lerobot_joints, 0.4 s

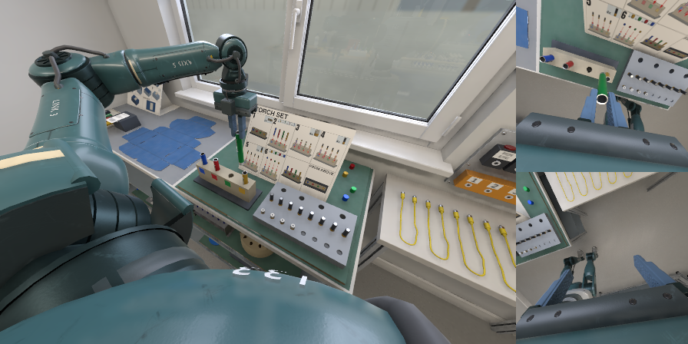R joints -14 131 37 94 -48 102 -153, 380 -336 499, 0 0 -100, 0 -100 0, 110. L joints 120 71 -112 102 -79 95 -140, 425 385 303, -1 0 -100, 18 -98 0, 18. Torso joints 455. Base. Head 38 44. Camera 94 50 587, 57 44 -70, 61 -79 0
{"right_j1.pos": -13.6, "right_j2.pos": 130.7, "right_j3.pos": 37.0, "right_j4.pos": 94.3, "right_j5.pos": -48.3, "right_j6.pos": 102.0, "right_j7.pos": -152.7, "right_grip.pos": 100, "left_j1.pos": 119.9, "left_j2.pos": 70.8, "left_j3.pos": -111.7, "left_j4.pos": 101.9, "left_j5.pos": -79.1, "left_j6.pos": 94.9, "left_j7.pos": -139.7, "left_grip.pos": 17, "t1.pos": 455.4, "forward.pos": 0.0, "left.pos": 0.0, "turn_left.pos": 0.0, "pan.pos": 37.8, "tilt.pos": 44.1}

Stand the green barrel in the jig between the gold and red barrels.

{"right_j1.pos": -13.6, "right_j2.pos": 130.6, "right_j3.pos": 36.9, "right_j4.pos": 94.3, "right_j5.pos": -48.3, "right_j6.pos": 102.0, "right_j7.pos": -152.7, "right_grip.pos": 100, "left_j1.pos": 118.6, "left_j2.pos": 77.4, "left_j3.pos": -117.6, "left_j4.pos": 101.8, "left_j5.pos": -83.7, "left_j6.pos": 89.6, "left_j7.pos": -135.5, "left_grip.pos": 9, "t1.pos": 455.5, "forward.pos": -0.2, "left.pos": 0.1, "turn_left.pos": 0.0, "pan.pos": 37.6, "tilt.pos": 44.0}
